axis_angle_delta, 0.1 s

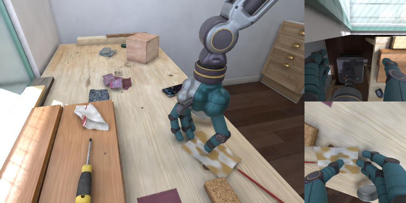R 51 -708 29, 0 1 -100, 46 -89 -1, 46, tips 0 -59 232, 37 37 235, 0 15 235, -37 36 234. L 646 -91 237, 0 0 -100, 0 -100 0, 202, tips 0 120 232, 37 -117 234, 0 -117 234, -37 -117 234. Camera 317 -334 480, -22 -79 -58, -97 26 2

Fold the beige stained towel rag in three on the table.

right position: 0.0 0.0 -0.2; rotation: -0.99 0.11 -0.02 0.2; gripper: 4.4; thumb: 0.0 0.2 0.0; index: 0.0 -0.1 -0.1; middle: 0.0 0.1 -0.1; ring: 0.0 0.0 0.0
left position: 0.0 0.0 0.0; rotation: -0.63 -0.76 0.15 0.1
